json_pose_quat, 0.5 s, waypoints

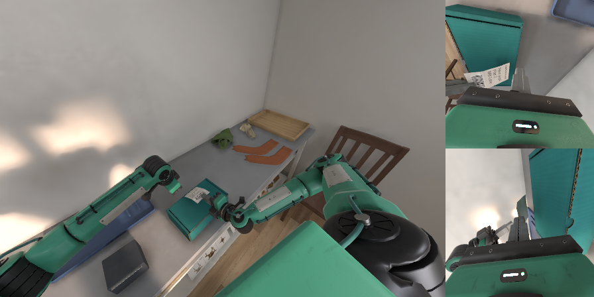R 520 -194 163, 93 29 -23, -22 -6 -97, 0. L 613 -94 185, 23 -20 -95, 94 29 17, 0. Base. Camera 129 -47 765, 67 -41 -62, -53 -85 0
{"right": {"position": [0.520, -0.194, 0.163], "rotation": [0.501, -0.629, 0.467, -0.369], "gripper": 0.000}, "left": {"position": [0.613, -0.094, 0.185], "rotation": [0.157, 0.596, 0.787, -0.011], "gripper": 0.000}, "base": [0.000, 0.000, 0.000]}

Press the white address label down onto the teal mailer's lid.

{"right": {"position": [0.519, -0.195, 0.131], "rotation": [0.501, -0.628, 0.465, -0.371]}, "left": {"position": [0.613, -0.130, 0.160], "rotation": [0.156, 0.597, 0.787, -0.007]}}
